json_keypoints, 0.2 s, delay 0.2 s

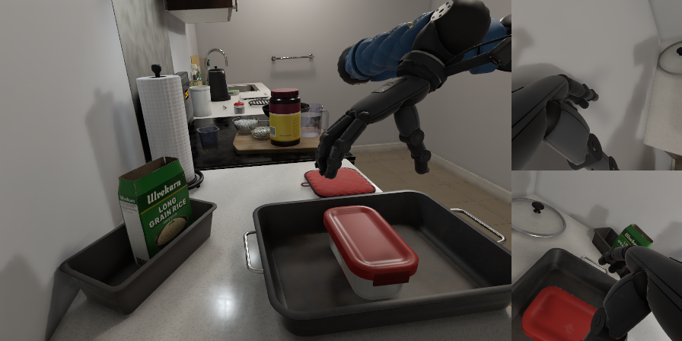R 501 -383 179, 14 6 -99, 69 -72 6, 96, tips 17 -23 117, 30 117 117, 6 118 118, -19 118 114. L 576 -1 465, 0 0 -100, -100 0 0, 96, tips 17 13 122, 29 -106 123, 6 -107 125, -18 -107 121. Camera 905 -264 351, -70 -60 -39, -63 77 -5
{"right": {"points": [484.4, -390.0, 297.5, 460.9, -341.3, 175.7, 541.4, -424.6, 182.1], "thumb": [16.7, -23.1, 116.5], "index": [30.3, 117.2, 116.7], "middle": [5.6, 118.2, 118.1], "ring": [-19.1, 117.9, 114.5]}, "left": {"points": [576.5, -1.5, 584.6, 518.2, -1.3, 464.7, 634.2, -1.1, 464.4], "thumb": [16.9, 12.6, 122.0], "index": [29.1, -106.0, 123.5], "middle": [5.6, -106.9, 124.6], "ring": [-18.0, -107.0, 121.0]}}

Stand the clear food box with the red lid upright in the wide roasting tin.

{"done": true}
